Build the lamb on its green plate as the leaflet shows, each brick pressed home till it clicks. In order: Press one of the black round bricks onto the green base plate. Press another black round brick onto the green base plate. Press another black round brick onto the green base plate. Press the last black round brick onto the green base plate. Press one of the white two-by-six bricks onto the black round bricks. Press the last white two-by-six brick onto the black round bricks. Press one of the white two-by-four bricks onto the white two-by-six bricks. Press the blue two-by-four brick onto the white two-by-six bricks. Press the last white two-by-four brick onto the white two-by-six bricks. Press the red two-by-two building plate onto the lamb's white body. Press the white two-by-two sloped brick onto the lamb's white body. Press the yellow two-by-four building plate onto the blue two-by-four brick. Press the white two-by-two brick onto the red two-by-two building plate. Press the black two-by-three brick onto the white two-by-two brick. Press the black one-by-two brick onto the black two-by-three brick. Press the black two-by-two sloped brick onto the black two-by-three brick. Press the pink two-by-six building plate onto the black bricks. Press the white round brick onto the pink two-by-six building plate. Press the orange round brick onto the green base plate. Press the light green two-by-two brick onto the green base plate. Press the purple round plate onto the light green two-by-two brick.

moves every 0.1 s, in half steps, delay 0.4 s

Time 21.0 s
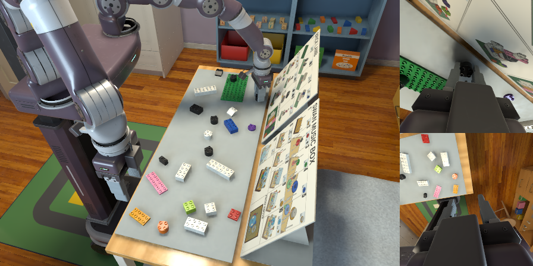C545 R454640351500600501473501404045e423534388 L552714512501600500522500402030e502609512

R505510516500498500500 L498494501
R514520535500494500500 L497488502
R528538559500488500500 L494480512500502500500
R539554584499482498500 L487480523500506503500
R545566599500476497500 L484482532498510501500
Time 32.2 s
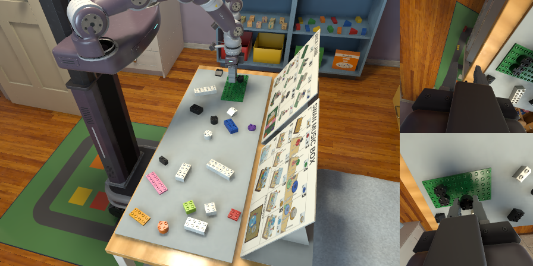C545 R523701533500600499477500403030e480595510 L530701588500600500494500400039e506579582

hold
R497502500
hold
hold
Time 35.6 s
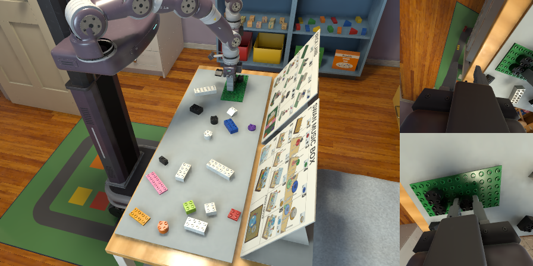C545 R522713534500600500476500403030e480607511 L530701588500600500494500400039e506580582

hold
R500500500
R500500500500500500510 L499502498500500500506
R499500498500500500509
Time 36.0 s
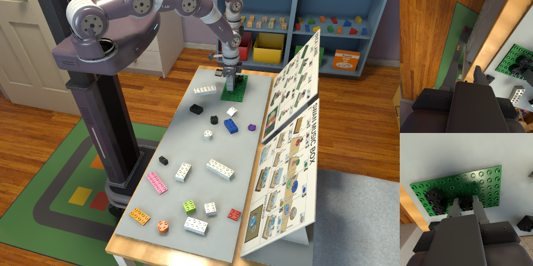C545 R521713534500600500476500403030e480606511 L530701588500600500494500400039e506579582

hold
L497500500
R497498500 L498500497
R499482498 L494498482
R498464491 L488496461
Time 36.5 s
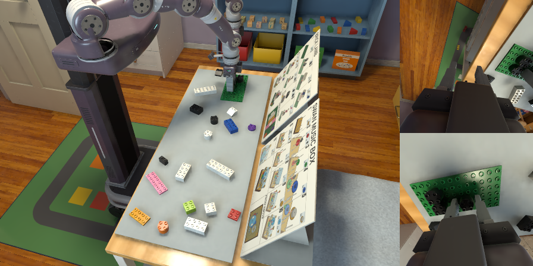C545 R521713534500600499476500403039e480606511 L530701588500600500494500400045e506579582

R490450454500504500500 L479498430500498500500
R483446412500510500500 L475500401500494500500
R480458379500512500500 L468502383500494500500
R477476361500514500500 L468502376500494500500
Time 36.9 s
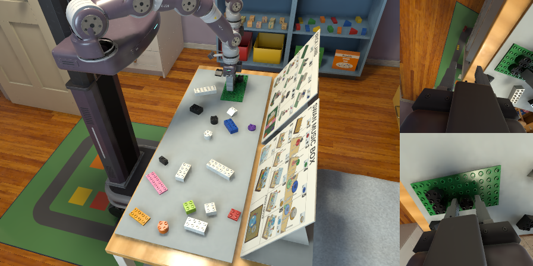C545 R521711534500600500476500403039e480604511 L530701586500600500494500400045e506579581

R476490357501516502500 L468504376500492500500
R475496358500516503500 L466506377499492498500
R475500358498516501500 L466506377499494498500
R475504355497516500500 L466506377498494501500
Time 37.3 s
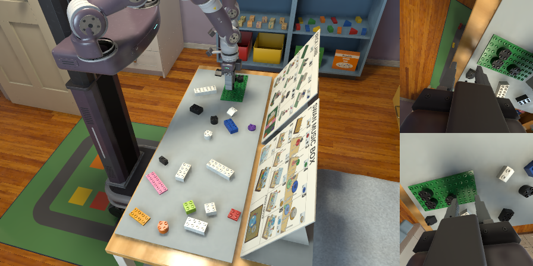C545 R519701518501600500470500404039e481588502 L525701568500600501497501400045e506577567

R475508355498518501500 L466508377498492501500
R475510355498518501500 L467510374497492500500
R478510356498518501500 L470508375499492498500
R476512357498516501500 L468508376498492501500
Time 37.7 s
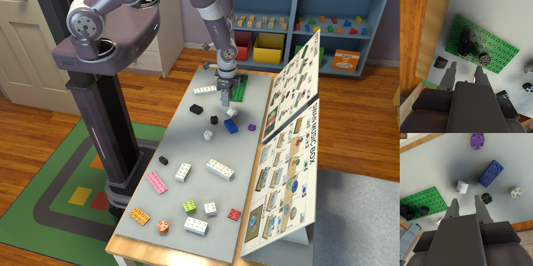C545 R514699485501600501458501409039e484580478 L518701538501600501503501400045e501577540

R475514358497516500500 L469508377498494501500
R477516361497514500500 L469510380497494500500
R479516377497512500500 L474508394497494500500
R483512399497510500500 L477508414
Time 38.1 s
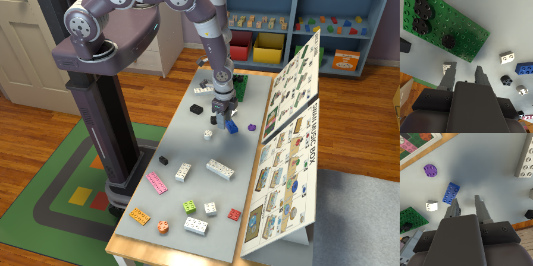C545 R510701458500600501448501414039e482581462 L511703515501600501508501400045e495579526

R488510431 L485508441
R493508458 L490506464
R498506481 L496504485
L499502496
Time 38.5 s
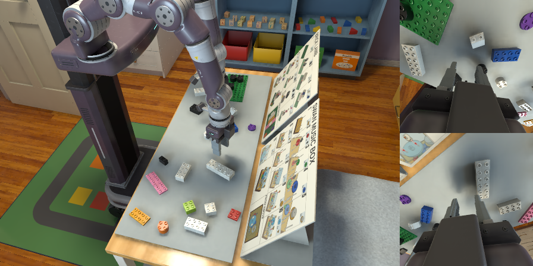C545 R506704430501600502440502420039e478585442 L505704490500600501513501401045e486584511

R498502501498500501500
hold
hold
hold
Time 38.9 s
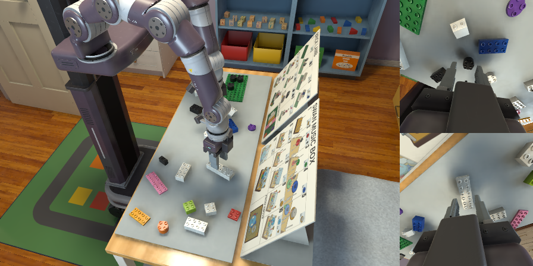C545 R504705419501600501438501421039e475588435 L503705481500600501513501401045e483587507

hold
R499500506 L500502503500498500500
L499502506
R499500506
hold
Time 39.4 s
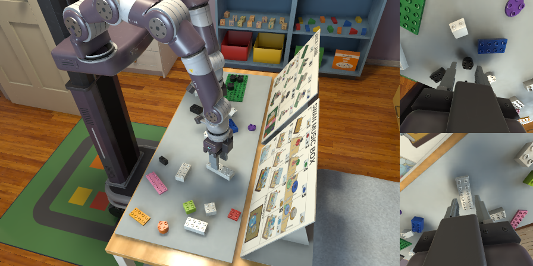C545 R504705419500600500438500421039e475588435 L503705481500600500513500401045e483587507

hold
hold
L498508497
L497516492
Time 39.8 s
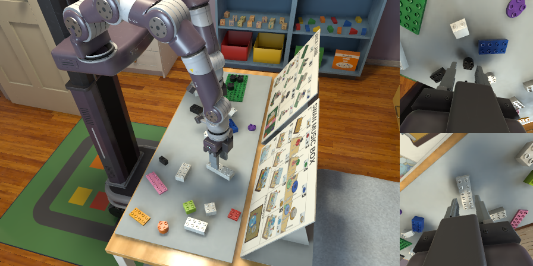C545 R504705420500600500438500421039e475588436 L503705482500600500514500401045e483587507

L495524494
L496530498
L498530501
L500528503499500498500
L498522501
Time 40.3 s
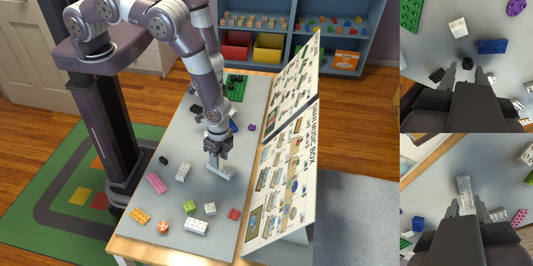C545 R504705420500600500438500421039e475588436 L503707481500600500514500401045e483589506

L498514501
hold
hold
hold
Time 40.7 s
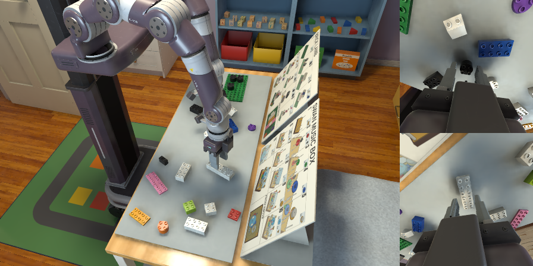C545 R504705420500600500438500421039e475588436 L502713480500600500514500401045e483594505

L498502501500500500460
L498502501500500500460
L500500503500500500460
L500500503
hold
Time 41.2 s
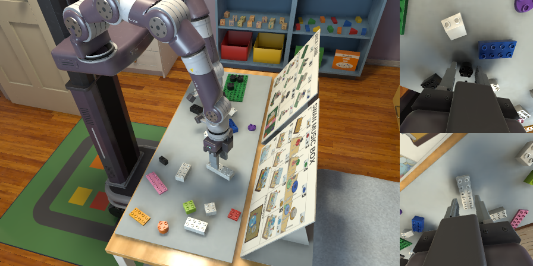C545 R504705420500600500438500421039e475588436 L502714480500600500514500401045e483596505

L498502501
L500494503
L501478504
L510462523500504500500
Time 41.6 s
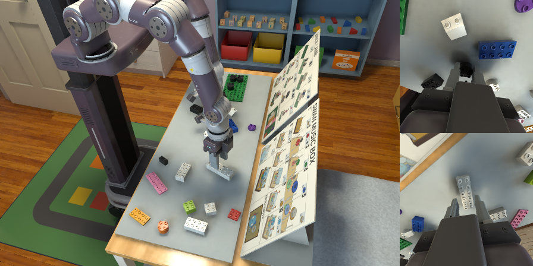C545 R504705420500600500438500421039e475588436 L502714480500600500514500401030e483596505

L525454556500512500500
L540456585498518501500
L549464601501520502500
L553474605501522502500
L553482608503524500500
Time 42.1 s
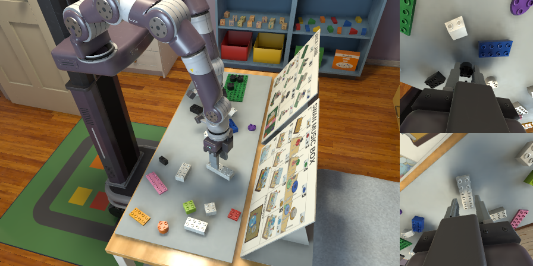C545 R504705420500600500438500421039e475588436 L503710482501600500513500401030e483591506

L553488608502524499500
L554492610502524499500
R498500501 L551500602500522500500
L542510588500516500500
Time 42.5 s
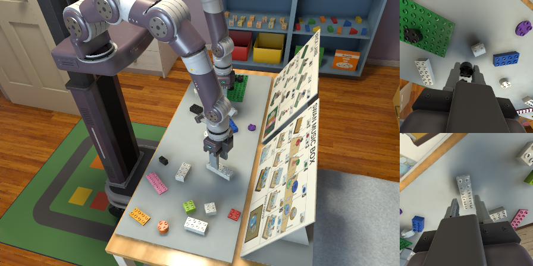C545 R505705420500600500438500421039e475588436 L513702501500600499498499400030e492581519

L531518564502510499500
L516520538
L506516518502502499500
L502510506
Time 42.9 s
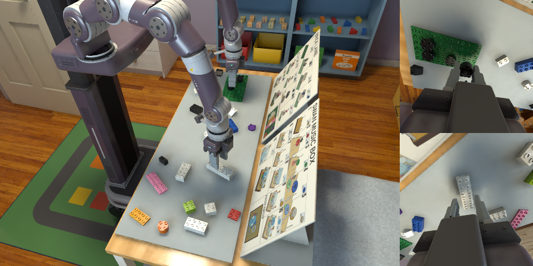C545 R504705420500600500438500421039e475588436 L525699523500600499481499402030e501579535

hold
L498502501
hold
hold
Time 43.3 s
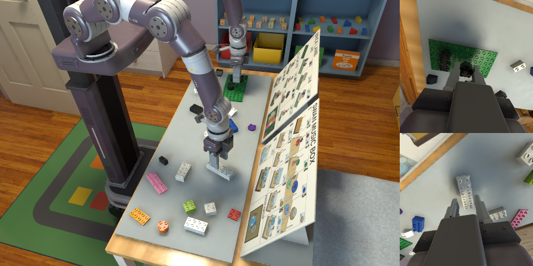C545 R505705420500600500438500421039e475588436 L530703532500600499477499403030e504582541

L502504496
L506508491500498500500
L507514490
L507520492
L503526498
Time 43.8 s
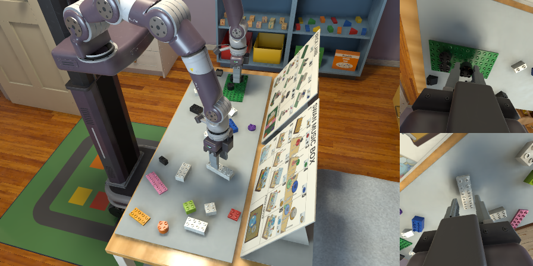C545 R505705420500600500438500421039e475588436 L530703532500600500477500403030e505582542

L500528500
L497524502
L496520501
L497512502
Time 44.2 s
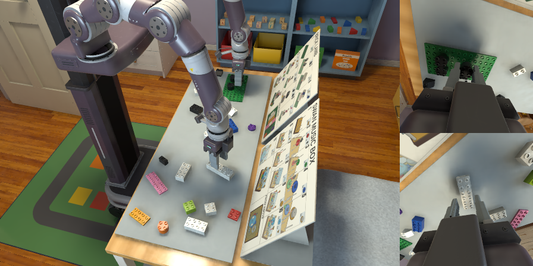C545 R505705420500600500438500421039e475588436 L531706530500600500477500403030e505585540

hold
hold
hold
hold
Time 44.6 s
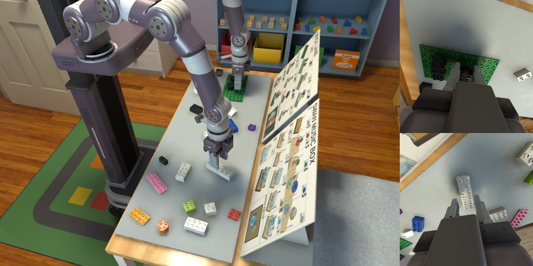C545 R504705420500600500438500421039e475588436 L531711530500600500477500403030e506590540

L497504500500502500500
L496506501500504500500
L497508502500504500500
L498510501
L498516501
L498524501
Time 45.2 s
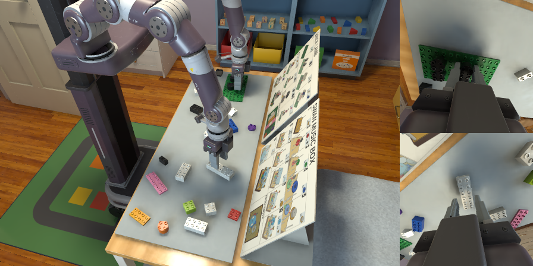C545 R504705420500600500438500421039e475588436 L531712530500600500476500403030e506590540

L498526501
L498528501
hold
L498522501
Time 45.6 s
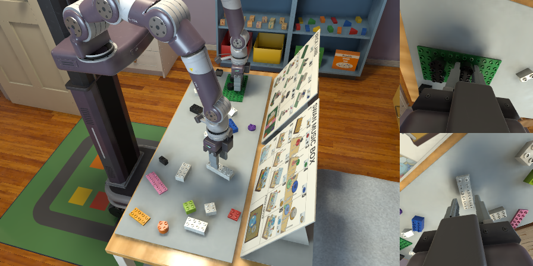C545 R504705420500600500438500421039e475588436 L531713530500600500475500403030e506592540

L498514501
L498504501
L498502501
hold
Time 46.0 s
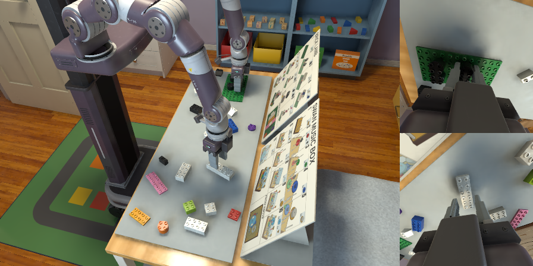C545 R504705420500600500438500421039e475588436 L531714530500600500475500403030e506593540

hold
hold
R502508499500502500506
R504516495
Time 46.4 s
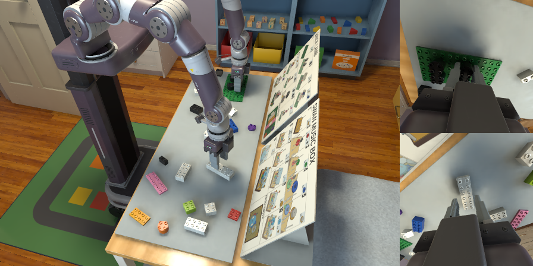C545 R505705420500600500438500421039e475588436 L531714530500600500475500403030e506592540

R504524495
R502528499
R500530500
R498528501
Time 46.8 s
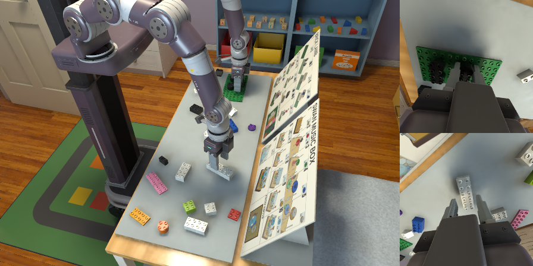C545 R505706420500600500438500422045e475588436 L531714530500600500475500403030e506592540

R498520501
R498512501
hold
hold
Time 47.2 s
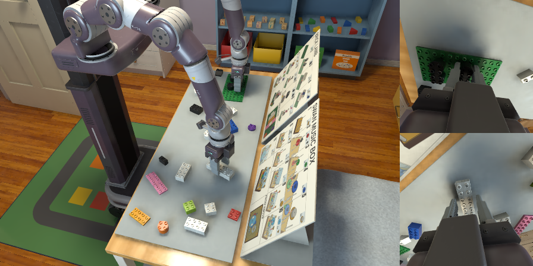C545 R505712419500600501438500422045e476595435 L531714530500600500475500403030e506592540

hold
R500502503500500500460 L498502501500500500510
R501502502500500500460 L498502501500500500509
R498502501500500500469
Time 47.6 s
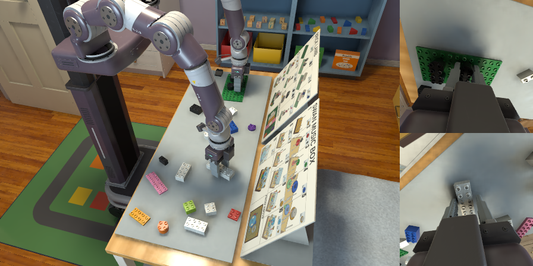C545 R505714419500600500438500422045e476596435 L531714530500600500475500403030e506592540

hold
R498500501
hold
R500492503 L498492501
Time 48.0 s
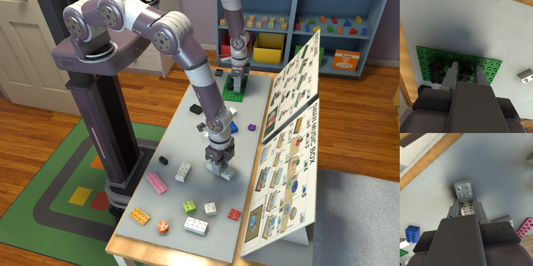C545 R506714419500600500438500422031e476597435 L531714530500600500475500403039e506592540

R499476506500498500500 L498476501
R503464533500488500500 L486462518500506500500
R511462577500472500500 L465454550500514500500
R515468612498456501500 L446460577498524501500
R517474628498446501500 L435472593498532501500
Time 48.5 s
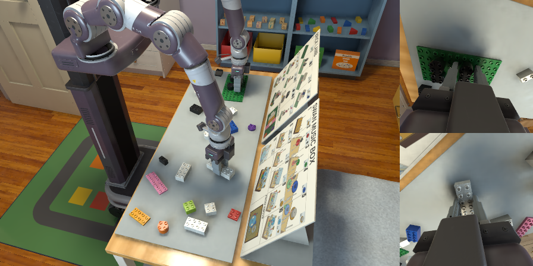C545 R506713419500600500438500422031e476596435 L531712530500600500475500403039e506592540

R518480635500442500500 L430484599500536500500
R519484634503436500500e512482551 L428492600500538500500e480474576
R519488634503432500500e518480592 L427496599501538502500
R518490635500430500500 L424498598500538503500
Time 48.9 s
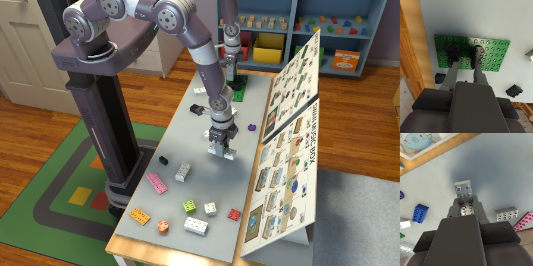C545 R509704440500600499463499407031e480585449 L521703544500600499460499408039e504579549

R518492635500428500500 L434500591498532501500
R518494635501428502500 L442504579500526500500
R519492634501428502500 L458502560503518500500
R519496634503428500500 L471504537
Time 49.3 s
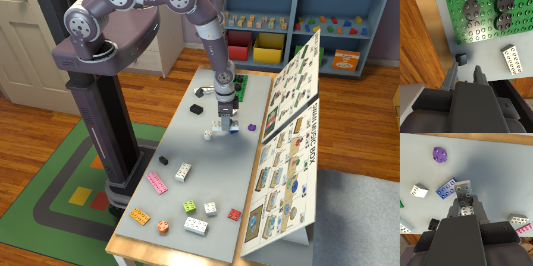C545 R512701464500600499503499400031e483582464 L508701563500600500439500421039e502576561

R518498632503430500500 L485504519
R521498633502432499500
R519502634502434499500 L497504500500502500500
R518504632502440499500 Le430502481
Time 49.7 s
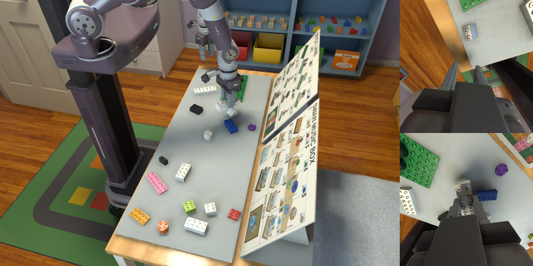C545 R516699493500600498553499415031e484582484 L498701579500600499427499432039e496575578

R517508621502450499500 L497502500e427500480
R515512605502460499500 Le427498480
R511516577502472499500 Le427500480
R507518545502484499500 Le428500482
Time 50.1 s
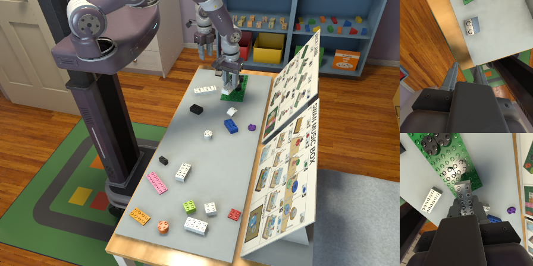C545 R520699521500600499587500450031e481587502 L497702580500600499426500433039e495575580

R503516523 Le428500482
Le428500482
L497500500e428500482
Le428500482
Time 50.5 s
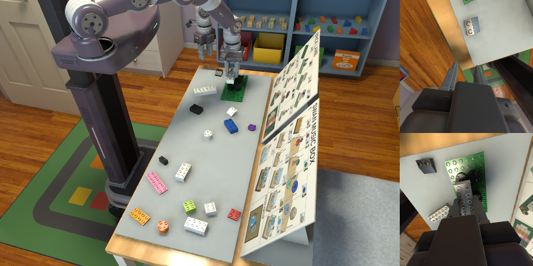C545 R523701540500600499597500475031e479598513 L497702580500600500426500433039e495576580

Le428500482
Le428498482
Le428498482
Le428498482
R499502498500498500500 Le427498480
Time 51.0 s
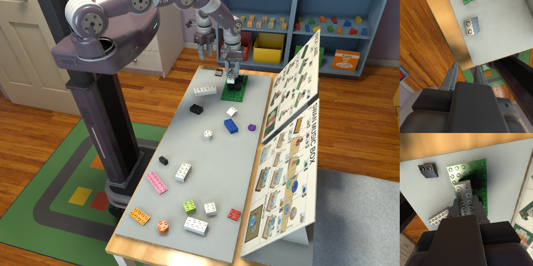C545 R523703542500600499597500476031e478602515 L497702580500600500426500433039e495576580

R496502495 Le428498482
Le428498482
R498500497 Le428498482
Le428498482
Le428498482
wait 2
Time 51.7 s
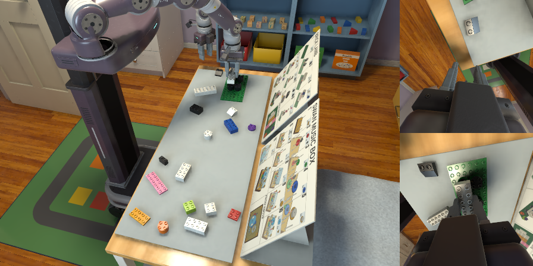C545 R523703542500600499597500477031e478601514 L497702580500600500426500433039e495576580

R496508501500502500500
R494516502
R496516501
R499512498
R499506498
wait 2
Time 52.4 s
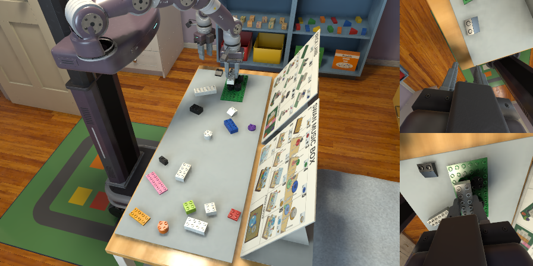C545 R523704542500600499597500476031e478603515 L497701580500600500426500433039e495575580

hold
hold
R497504500
R497506500
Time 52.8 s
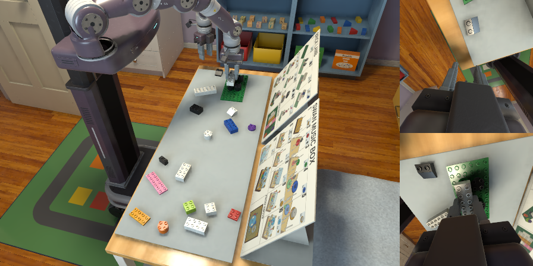C545 R523706542500600499597500476031e478604515 L497701580500600500426500433039e495575580

R497508500
R499510498
R498518497500502500500
R498526497
R498530497
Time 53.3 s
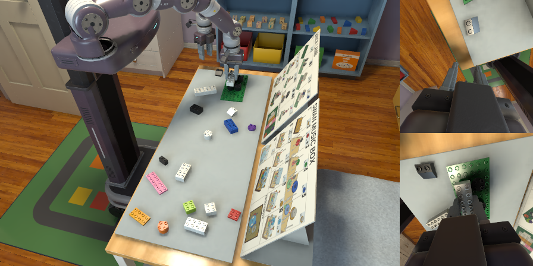C545 R523706542500600499597500476031e478605515 L497701580500600500426500433039e495575580

R498532497
hold
R496526498
R496514498
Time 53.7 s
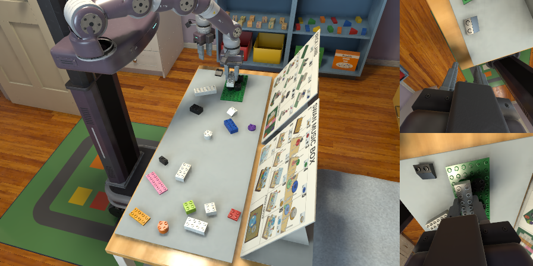C545 R523708542500600500597500476031e478607514 L496701580500600500426500433039e495576580

R498502497
R498500497
hold
hold
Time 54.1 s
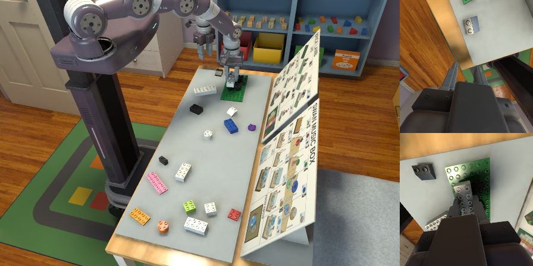C545 R523708542500600499597500476031e478608515 L496701580500600500426500433039e495576580

R496500498
hold
hold
R497500500500500500515 L499502498500500500540
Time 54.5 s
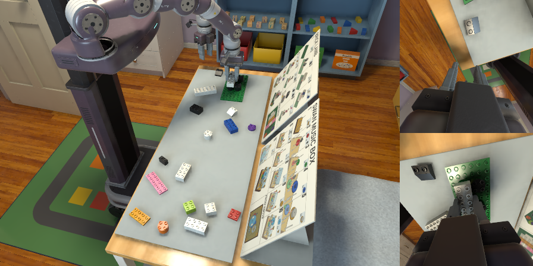C545 R523708542500600499597500475031e478607515 L497702580500600500426499433039e495575580

L499502498500500500540
L497502500500500500540
R499502498 L497502500500500500515
R499498498
R499482498 L498498494
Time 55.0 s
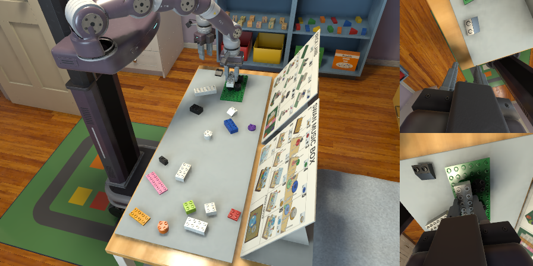C545 R523708542500600499597500475032e478607515 L497701580500600499426499433050e495575580

R497466492 L497496490
R490454457500508500500 L497498480501504504500
R480454415500518500500 L495500471500508510500
R475464385500526500500e507440470 L495500464500510510500e521494471
